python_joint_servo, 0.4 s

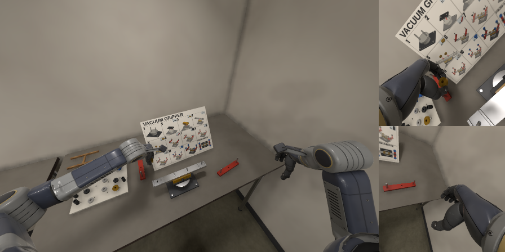R joints 79 47 -49 123 39 -108 23, 392 -390 240, 0 0 -100, 92 -39 0, 72, tips 15 3 124, 21 91 125, 4 90 125, -13 91 121, -28 91 109. L joints 46 69 -90 100 37 -75 62, 542 169 133, 0 0 -100, -100 -10 0, 22, tips 15 -29 124, 23 -65 125, 6 -66 125, -10 -43 56, -22 -41 51. Torso joints 653. Base. Camera 120 -6 678, 79 -5 -61, -7 -100 0
right.servo_j([1.373, 0.819, -0.854, 2.151, 0.672, -1.890, 0.406])
right.gripper.move(0.072)
right.move_thumb(0.015, 0.003, 0.124)
right.move_index(0.021, 0.091, 0.125)
right.move_middle(0.004, 0.090, 0.125)
right.move_ring(-0.013, 0.091, 0.121)
right.move_little(-0.028, 0.091, 0.109)
left.servo_j([0.799, 1.200, -1.570, 1.741, 0.637, -1.303, 1.087])
left.gripper.move(0.022)
left.move_thumb(0.015, -0.029, 0.124)
left.move_index(0.023, -0.065, 0.125)
left.move_middle(0.006, -0.066, 0.125)
left.move_ring(-0.010, -0.043, 0.056)
left.move_little(-0.022, -0.041, 0.051)
torso.move(0.653)
base.move(0.000, 0.000, 0.000)

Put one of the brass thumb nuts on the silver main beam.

right.servo_j([1.375, 0.815, -0.856, 2.151, 0.670, -1.888, 0.403])
right.move_index(0.021, 0.090, 0.125)
right.move_little(-0.028, 0.093, 0.108)
left.servo_j([0.532, 1.223, -1.519, 1.762, 0.614, -1.497, 1.282])
left.gripper.move(0.007)
left.move_thumb(0.016, -0.041, 0.120)
left.move_index(0.022, -0.060, 0.123)
left.move_middle(0.006, -0.061, 0.122)
left.move_ring(-0.011, -0.042, 0.057)
left.move_little(-0.021, -0.041, 0.051)
